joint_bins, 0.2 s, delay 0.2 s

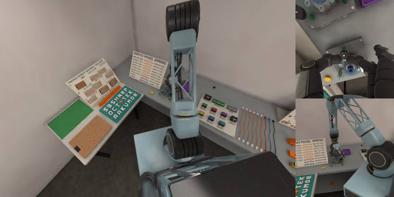R joints 5 41 -19 114 26 29 118, 622 -206 61, 0 0 -100, -94 -33 0, 12, tips 0 -21 156, 30 95 176, 0 14 158, -30 95 176. Torso joints 502. Base. Camera 9 188 871, 54 -14 -83, -24 -97 0

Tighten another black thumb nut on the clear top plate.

128 128 128 128 128 128 128 2 128 120 131 128 128 128 128 138 134 128 128 128 128 128 128 128
